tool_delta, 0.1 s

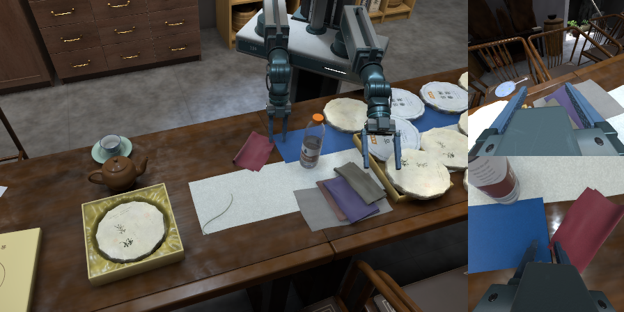R 153 962 995, 2 95 -30, -100 0 -6, 34. L 431 839 757, -5 44 -90, -100 0 5, 80. Camera 982, 0 73 69, 100 0 0

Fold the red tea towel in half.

R503500492 L506500497
